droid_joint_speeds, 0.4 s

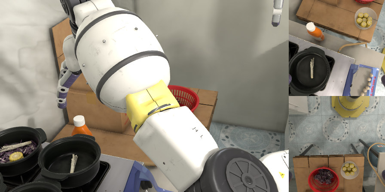R joints 140 14 -93 89 -42 100 142, 467 0 639, 0 0 -100, -45 89 0, 202, tips 29 -117 235, 29 116 235, -29 116 235, -29 -116 235. L joints 143 73 -114 87 -66 97 -117, 647 683 537, 29 -26 -92, -69 -72 -1, 202, tips 30 117 235, 29 -116 234, -29 -117 234, -29 117 235. Torso joints 532. Camera -47 1164 1039, 63 -57 -53, -70 -72 -5

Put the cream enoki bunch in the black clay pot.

[0.00, 0.00, 0.00, 0.00, 0.00, 0.00, 0.00, 0.00, 0.000, 0.000, 0.000, 0.000, 0.000, 0.000, 0.000, 0.000, 0.000, 0.000, 0.000, 0.000, 0.09, 0.04, -0.01, 0.18, 0.03, 0.01, 0.15, 0.00, 0.000, 0.000, 0.000, 0.000, 0.000, 0.000, 0.000, 0.000, 0.000, 0.000, 0.000, 0.000, 0.001]
